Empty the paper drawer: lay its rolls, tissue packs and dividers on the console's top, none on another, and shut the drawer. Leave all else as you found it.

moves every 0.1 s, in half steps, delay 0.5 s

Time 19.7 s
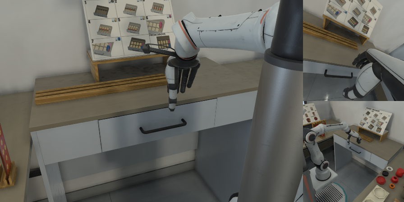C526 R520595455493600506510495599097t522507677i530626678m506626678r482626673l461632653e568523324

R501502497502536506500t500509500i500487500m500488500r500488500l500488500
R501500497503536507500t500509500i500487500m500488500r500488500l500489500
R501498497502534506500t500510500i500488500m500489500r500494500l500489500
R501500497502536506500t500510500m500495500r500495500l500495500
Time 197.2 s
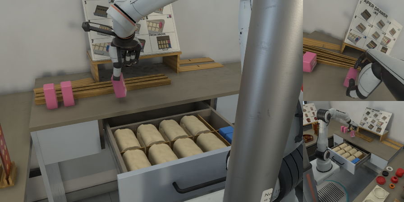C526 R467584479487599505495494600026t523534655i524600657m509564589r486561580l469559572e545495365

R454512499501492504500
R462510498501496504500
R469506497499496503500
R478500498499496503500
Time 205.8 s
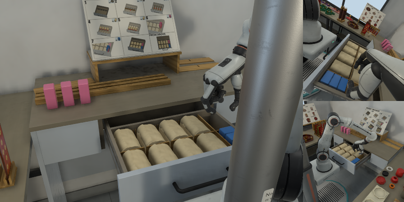C526 R564606445505599487405501469032t522529660i522604662m509562605r486557594l469555584e566498378

R500516500
R500510500
hold
hold
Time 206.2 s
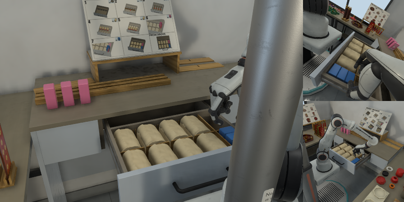C526 R570616444506599486406501466032t522529660i522604662m509562605r486557594l469555584e569501384

hold
hold
hold
R497500499
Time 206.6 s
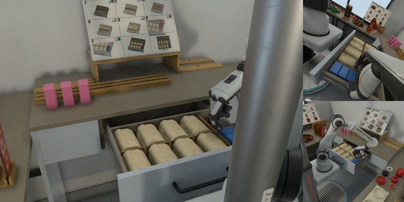C526 R570620444507599486406502465032t522529660i522604662m509562605r486557594l469555584e570502386

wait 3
R498500501
R497504503
R497508503
R497508503
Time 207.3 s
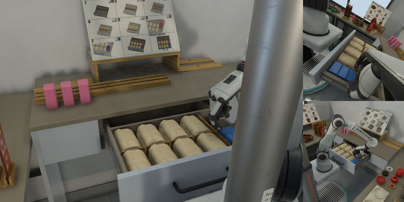C526 R570620444507599486406502465032t522529660i522604662m509562605r486557594l469555584e570502386

R498506501
R499504498
R499504498
R499504498
R501506497
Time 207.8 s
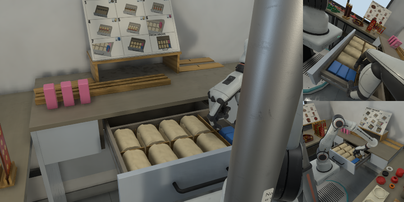C526 R569621445507599486406502465032t522529660i522604662m509562605r486557594l469555584e570502387

R501506497
R501506497
R499506498
R499498498
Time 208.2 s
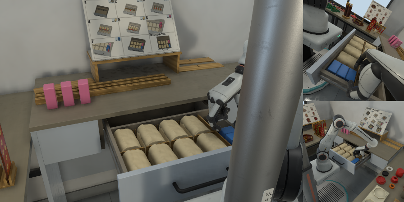C526 R569622445507599486406502465032t522529660i522604662m509562605r486557594l469555584e570503388

R499498498
hold
hold
hold
hold
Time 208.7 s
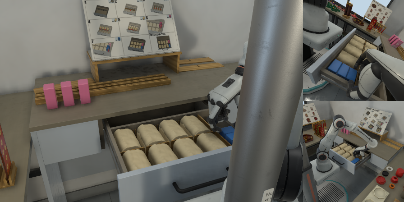C526 R569624445507599486406502465032t522529659i522604662m509562605r486557594l469555584e570503388

R500502496t500501498i500499498
R500504494500502500500t500502500i500499500
R500506496t501505499i501496499m500500497r500500497l501501498
R499506498t501507499i501494499m500499495r500500496l501501496
Rm500500495r500500496
Rt500502499i500498499m500500495r500500496l501501496
